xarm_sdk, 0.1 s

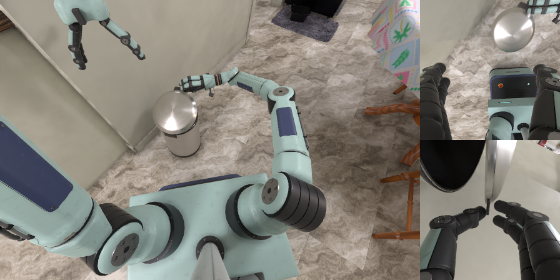R 746 10 450, 2 99 -14, -34 14 93, 12, tips 0 -18 177, 15 16 178, -15 17 178. L 566 216 802, 0 0 -100, 0 -100 0, 152, tips 0 92 177, 15 -91 178, -15 -91 178. Camera 33 -11 1166, 45 -8 -89, -17 -98 0
right.set_servo_cartesian([746.4, 10.1, 450.5, 98.8, 20.0, -178.3])
right.set_gripper_position(68)
right.move_thumb(0.0, -18.3, 176.8)
right.move_index(15.2, 16.4, 178.0)
right.move_middle(-15.2, 16.5, 178.0)
left.set_servo_cartesian([565.8, 216.3, 801.6, -180.0, 0.0, 0.0])
left.set_gripper_position(850)
left.move_thumb(0.0, 92.1, 176.6)
left.move_index(15.2, -90.6, 178.0)
left.move_middle(-15.2, -90.6, 178.0)

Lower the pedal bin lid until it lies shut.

right.set_servo_cartesian([754.2, 7.4, 426.3, 95.5, 15.1, -182.1])
right.set_gripper_position(65)
right.move_thumb(0.0, -17.6, 176.5)
right.move_index(15.2, 16.1, 177.9)
right.move_middle(-15.2, 16.1, 177.6)
left.set_servo_cartesian([565.7, 216.3, 801.8, -180.0, 0.0, 0.0])
